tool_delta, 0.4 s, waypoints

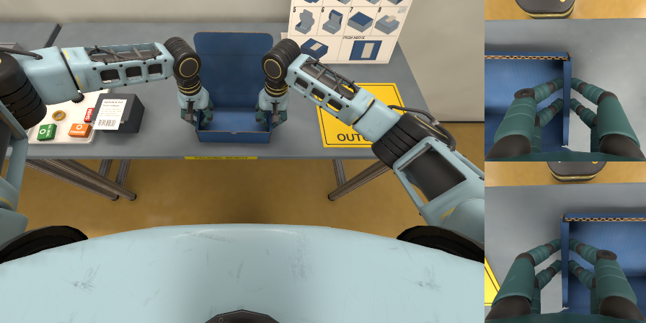R 88 544 387, 0 100 -1, -100 0 1, 4, tips 19 -10 131, 19 10 131, -19 10 130, -19 -11 131. L -135 544 392, 0 100 -1, -100 0 2, 5, tips 18 12 131, 19 -9 130, -19 -9 131, -19 12 131. Base. Head 0 66. Camera 1418, 0 91 40, 100 0 0

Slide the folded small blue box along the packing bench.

R449511499500499498496t500509496i500487494m500489495r500512494 L453510499500499498495t500493497i500511495m500513494r500487494 B500500500
